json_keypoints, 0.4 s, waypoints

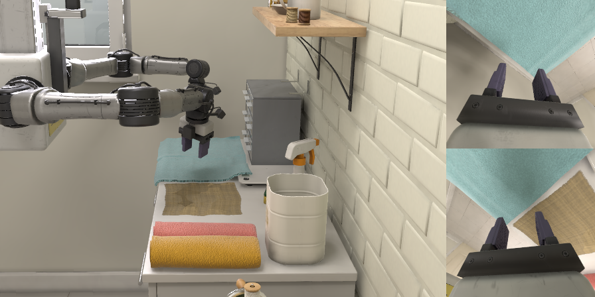R 520 -55 927, -6 22 -97, 81 -56 -17, 51. L 521 416 923, -4 -20 -98, -81 -57 15, 51. Base. Camera 538 -1895 1481, 4 96 -29, 100 -3 1
{"right": {"points": [527.5, -80.6, 1043.4, 491.7, -34.5, 932.7, 549.1, -74.6, 920.3]}, "left": {"points": [524.8, 440.2, 1040.9, 491.9, 396.1, 928.5, 549.2, 436.8, 918.2]}, "base": [0.0, 0.0, 0.000]}

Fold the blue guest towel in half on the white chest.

{"right": {"points": [433.5, -49.0, 1022.5, 411.5, -37.1, 899.8, 480.9, -51.1, 906.7]}, "left": {"points": [431.4, 415.2, 1021.3, 410.9, 402.0, 898.5, 480.0, 416.3, 906.0]}, "base": [0.0, -0.1, 0.000]}
